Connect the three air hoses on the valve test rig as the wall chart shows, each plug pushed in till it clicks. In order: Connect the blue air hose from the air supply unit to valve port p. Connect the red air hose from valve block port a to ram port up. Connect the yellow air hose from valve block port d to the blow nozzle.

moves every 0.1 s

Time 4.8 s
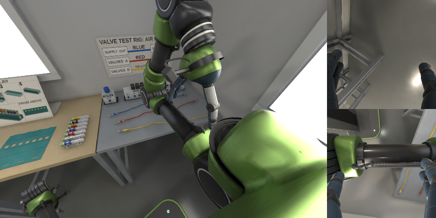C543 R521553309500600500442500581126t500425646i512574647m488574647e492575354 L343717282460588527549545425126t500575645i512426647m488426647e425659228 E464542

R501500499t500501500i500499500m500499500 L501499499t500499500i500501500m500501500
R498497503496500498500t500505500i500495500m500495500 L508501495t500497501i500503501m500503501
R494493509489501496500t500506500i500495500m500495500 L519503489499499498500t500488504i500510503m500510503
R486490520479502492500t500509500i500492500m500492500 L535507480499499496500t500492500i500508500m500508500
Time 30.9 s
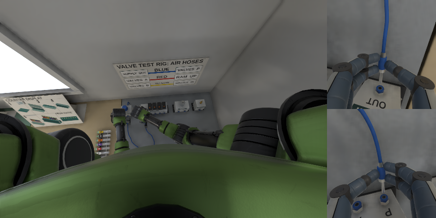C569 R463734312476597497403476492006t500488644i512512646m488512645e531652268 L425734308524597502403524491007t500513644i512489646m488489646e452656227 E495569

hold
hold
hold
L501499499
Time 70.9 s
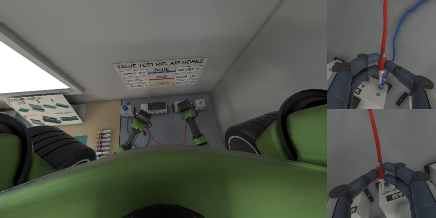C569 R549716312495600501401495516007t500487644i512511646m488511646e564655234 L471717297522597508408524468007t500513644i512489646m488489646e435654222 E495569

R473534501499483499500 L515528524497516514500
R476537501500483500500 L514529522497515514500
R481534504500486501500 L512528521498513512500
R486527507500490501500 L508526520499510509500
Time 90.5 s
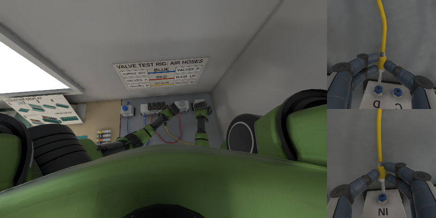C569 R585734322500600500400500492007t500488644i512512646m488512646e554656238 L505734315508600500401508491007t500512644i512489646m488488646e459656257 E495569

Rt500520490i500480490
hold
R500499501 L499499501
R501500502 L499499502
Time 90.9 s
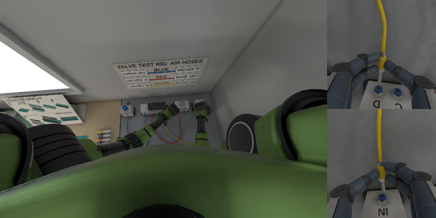C569 R585734323500600500400500491007t500488644i512512646m488512646e554656239 L505734315508600500401508491007t500512644i512489646m488488646e459656257 E495569

R501500504 L499499505500499500500
R502499505 L499499508
R502499508 L499499510
R501499511 L500500511
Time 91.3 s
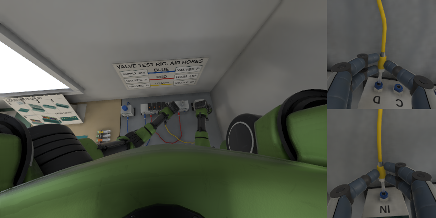C569 R586734325500600500400500492007t500488644i512512646m488512646e554657241 L505734318508600500401508490007t500512644i512489646m488488646e460655259 E495569

R500499512 L500500511
R499499511 L500500511500500500500
R499498510 L499500510
R499498508t500515493i500485493m500485493 L499499508t500485494i500515493m500513494
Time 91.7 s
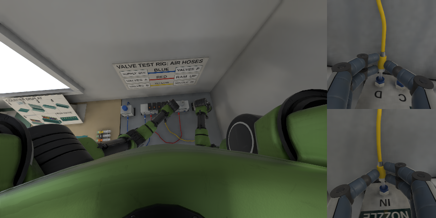C569 R586734329500600499400500491007t500488644i512512646m488512646e555657245 L505735322508600500401508490007t500512644i512488646m488488645e462655262 E495569

R499498505t500505498i500495498m500495498 Lt500495498i500505498m500505498
Rt500499500i500501500m500501500 Lt500501500i500499500m500499500
R499499504t500498500i500502500m500502500 Lt500502499i500498500m500498500
Rt500497500i500503500m500503500 Lt500502499i500497500m500497500
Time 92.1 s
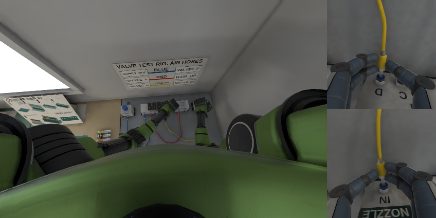C569 R586734331500600500400500492011t500486644i512514646m488514647e555657246 L505734323508600500401508490012t500515644i512487646m488487646e463654263 E495569

Rt500497500i500503500
Rm500502500
Rt500498500i500502500m500502500
R500499497t500498501i500502500 L499500497
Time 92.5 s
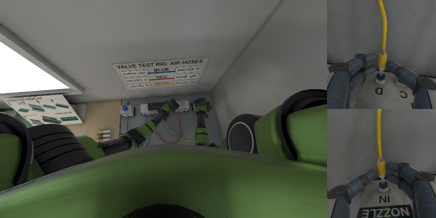C569 R586734330500600500400500492016t500483644i512517646m488517647e555657246 L505734323508600500401508490014t500516644i512485646m488485646e463654262 E495569

R499500494t500498501 L499502494
R499502491t500502501i500496500m500496500 L500503491501501500500t500500502i500503501m500502501
R499502492t500504500m500495500 L500502491i500504501m500503501
Rt500505500m500495500 Lt500499502m500503501
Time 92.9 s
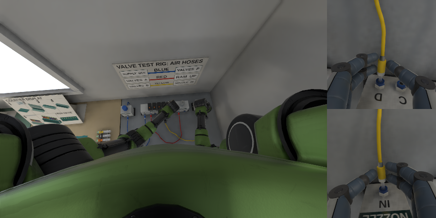C569 R586735328500600500400500491012t500485645i512514646m488514647e555657244 L505735321508600501401508491013t500516645i512487647m488486647e462655261 E495569

Rt500505500i500496500m500495500 Lt500496501i500506500m500505500
Rt500499500i500495500m500500499 L499500500t500495500i500506500m500501500
R499500501t500504498i500497499m500496498 L499500502t500498499i500502499m500502499
R499500504t500514494i500491496m500489496 L498500505t500490495i500508496m500509496
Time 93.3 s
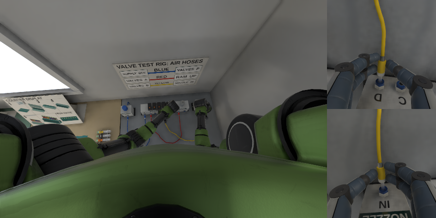C569 R585735329500600500400500492010t500486645i512512647m488513646e555657244 L505735321508600501401508491010t500515646i512489647m488487647e462655261 E495569

R499500508t500523489i500485493m500482493 L498500508t500481490i500515492m500516493
R498499512t500524487i500482491m500481491 L498500512t500475486i500520489m500521490
R497499516i500481491m500480491 L498499514t500476487i500520490
R496499519 L498498517t500477488
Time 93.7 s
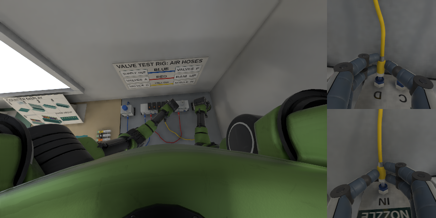C569 R585735332500600499400500492007t500488644i512512646m488512646e555657249 L504736325508600500401508492007t500512644i512490647m488488647e463654264 E495569

R496500518 L498498519
R497500521i500482491 L498499519
hold
L499499513
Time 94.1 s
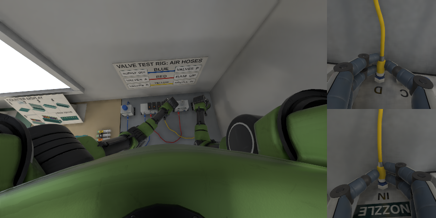C569 R584735336500600499400500492007t500488644i512512646m488512646e556658253 L504736328508600499401508492007t500512644i512490647m488488647e464654268 E495569

R497501511
hold
hold
R499501503 L500498504
R501501496t500517492i500486494m500485494 L501498497t500478489i500520491m500520491
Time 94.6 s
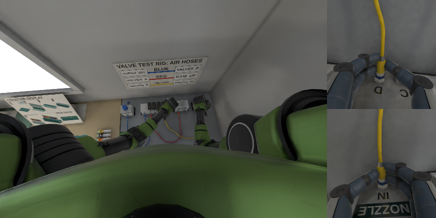C569 R585735335500600499400500492007t500488644i512512646m488512646e556658253 L504735327508600500401508492007t500512644i512490647m488488647e463654267 E495569

R501501495t500506497i500495498m500495498 L501498496t500485493i500513494m500514494
Rt500499500i500501500m500501500 L501498496t500499499i500500498m500501498
Rt500498500i500502500m500502500 Lt500509501i500490500m500493500
Rt500497500i500503500m500503500 Lt500510501i500489500m500492500
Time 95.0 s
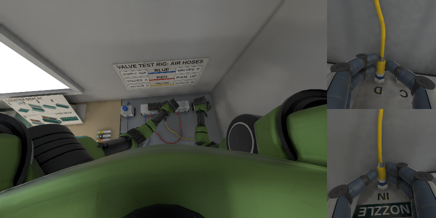C569 R586735332500600500400500492012t500486644i512514646m488515647e556657248 L505735324508600501401508491015t500517645i512485646m488484646e463654263 E495569

Rt500496500i500504500m500504500 Lt500510501i500489500m500492500
Rt500493501i500506500m500506500 Lt500504501i500496500m500496500
Lm500499500
Lt500499500
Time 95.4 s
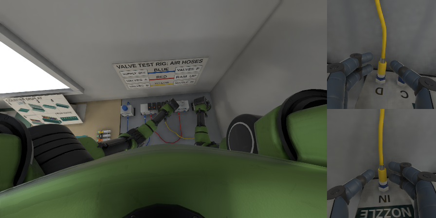C569 R585735332500600500400500492024t500479645i512520646m488520647e555657248 L505735324508600501401508491028t500523646i512478646m488479647e463654263 E495569

hold
R499498499t500499500i500501500m500501500 L499499499
R499495499t500499500 L499495498
R500490498t500498500i500502500m500502500 L499491497t500501500i500499500m500499500
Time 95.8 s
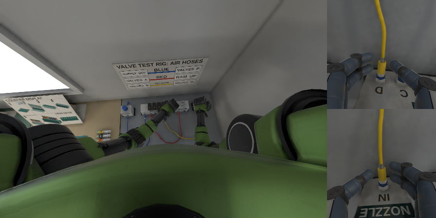C569 R585734332500600500400500492026t500478645i512521646m488521647e556657248 L505734324508600501401508491027t500522645i512479646m488479647e463654263 E495569

R500483493 L498483492500500498500
R501476486500500501500 L497478485500500496500
R502473473500500503500 L497474474500500492500t500501500m500499500
R503473462500500505500 L498474464501500489500
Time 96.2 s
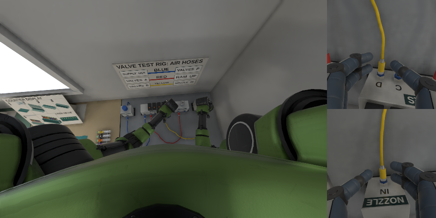C569 R586727326498600500400498491029t500476645i512523646m488523647e554657242 L504727318514599501401514491029t500524645i512478646m488478647e458656257 E495569

R505475453499500506500 L500476455501500486500
R505477453499500506500 L501478452501500485500
R504482461499500505500 L502483459501500487500
R502487473 L502488471501500490500
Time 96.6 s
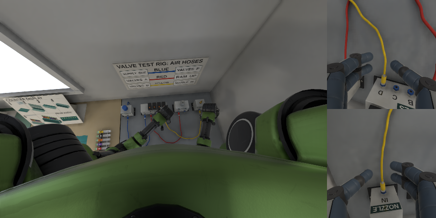C569 R588719312491600499401491492029t500476645i512523646m488523647e549654231 L506719304530595503405530492030t500524645i512478646m488477647e446658244 E495569

R500493486 L501494485
hold
hold
hold
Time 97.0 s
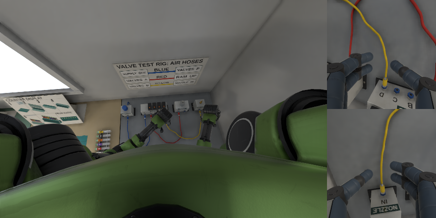C569 R588718310490600499401490491029t500476645i512523646m488523647e548654227 L506718301533594503406533492030t500524645i512478646m488477647e442657240 E495569

hold
hold
hold
hold
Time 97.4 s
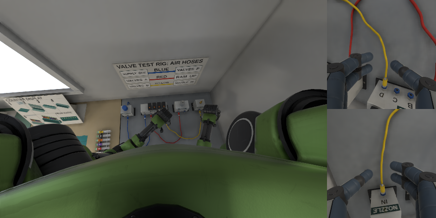C569 R588718310490600499401490492029t500476645i512523646m488523647e548654227 L506718301533594503406533492030t500524645i512478646m488477647e443657241 E495569

hold
hold
hold
hold
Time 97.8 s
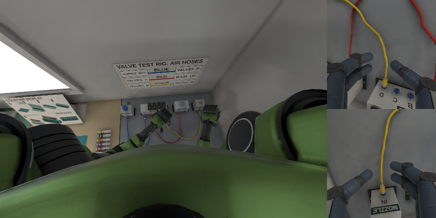C569 R588718310490600499401490492029t500476645i512523646m488523647e548654227 L506718301533594503406533492030t500524645i512478646m488477647e443657241 E495569

hold
hold
hold
hold
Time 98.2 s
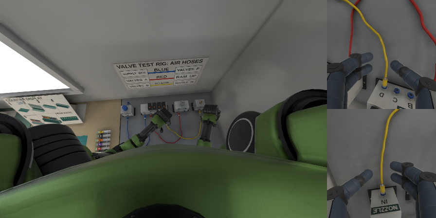C569 R588718310490600499401490492029t500476645i512523646m488523647e548654227 L506718301533594503406533492030t500524645i512478646m488477647e443657241 E495569

done
